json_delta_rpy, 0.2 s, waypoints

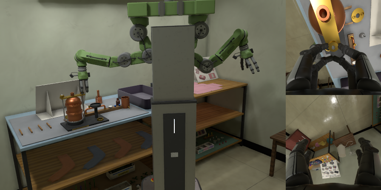R 105 -568 1134, 3 -34 -94, 100 8 0, 126, tips 18 -74 147, 18 74 147, -18 74 147, -18 -74 147. L 117 605 1017, 0 0 -100, 95 30 0, 19, tips 19 17 146, 18 -19 146, -18 -6 142, -18 4 142. Base. Camera -1645 190 1454, 96 0 -26, -1 -100 -4

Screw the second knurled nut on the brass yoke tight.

{"right": {"position": {"x": 0.0, "y": -0.2, "z": -0.2}, "thumb": {"thumb_x": 0.0, "thumb_y": 0.1, "thumb_z": 0.0}, "index": {"index_x": 0.0, "index_y": -0.1, "index_z": 0.0}, "middle": {"middle_x": 0.0, "middle_y": -0.1, "middle_z": 0.0}, "ring": {"ring_x": 0.0, "ring_y": 0.1, "ring_z": 0.0}}, "left": {"position": {"x": -2.5, "y": -1.5, "z": -0.5}, "rotation": {"roll": 0.0, "pitch": 0.0, "yaw": -8.5}, "grip": 0.04, "thumb": {"thumb_x": -0.7, "thumb_y": -25.6, "thumb_z": -12.8}, "index": {"index_x": 0.0, "index_y": 36.0, "index_z": -19.0}, "middle": {"middle_x": 0.0, "middle_y": 20.9, "middle_z": -12.0}, "ring": {"ring_x": 0.0, "ring_y": -20.5, "ring_z": -12.0}}}
